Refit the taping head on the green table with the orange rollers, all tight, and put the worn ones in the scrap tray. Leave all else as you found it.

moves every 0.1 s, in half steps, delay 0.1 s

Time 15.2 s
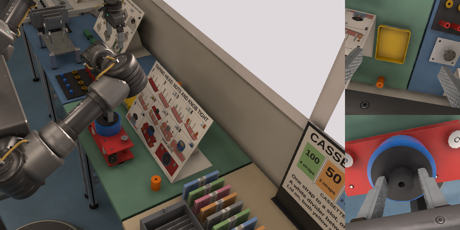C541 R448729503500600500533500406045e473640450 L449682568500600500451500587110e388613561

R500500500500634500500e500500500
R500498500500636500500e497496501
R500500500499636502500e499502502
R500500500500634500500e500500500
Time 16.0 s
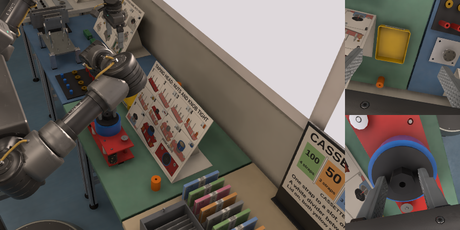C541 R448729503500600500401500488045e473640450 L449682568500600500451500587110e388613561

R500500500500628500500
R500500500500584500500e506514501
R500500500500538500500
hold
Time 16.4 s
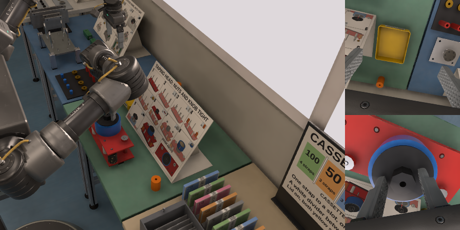C541 R448730504500600500412500547045e474643451 L449682569500600500451500587110e388613561

hold
hold
R501500498500450500460
R501500498500400500460
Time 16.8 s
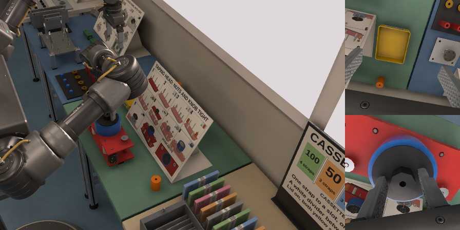C541 R448730504500600500408500539045e474642451 L449682569500600500451500587110e388613561

R500498500500370500460e486470497
R498498499500366500460
R500498500500366500467
R500498500501364498500e482468499
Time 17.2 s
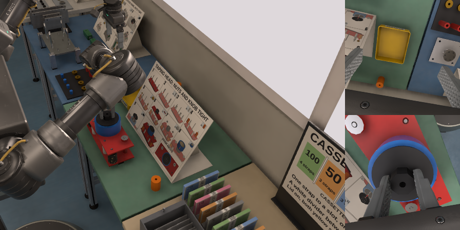C541 R448730503500600500411500455032e471637450 L449682569500600500451500587110e388614561

R500498500501364498500
R500498500501366498500
R500498500503366499500e479468497
R501498498503366499500
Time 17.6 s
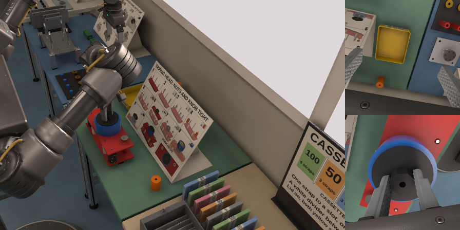C541 R448729504500600500479500402032e467632450 L449682569500600500451500587110e388613561

R499498497503366499500
R499498497502368501500e478472499
R499498497502366501500
R499498497502366501500e482480499
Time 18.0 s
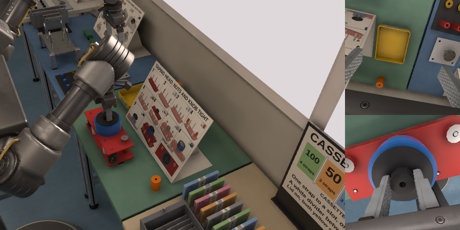C541 R448729504500600500563500423032e462626451 L449682569500600500451500587110e388613561

R499498497502366501500e492488498
R499498497502366501500e502498497
R499498497502366501500
R500498496502366501500e506502497
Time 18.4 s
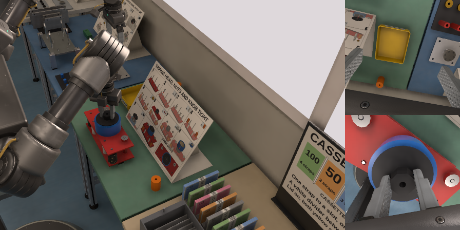C541 R447729504500600500599500512032e460625451 L449682569500600500451500587110e388614561

R500498496502366501500e506502497
R502498497502366501500e509504496
R502498497500366500500e506502497
R502498497500366500500
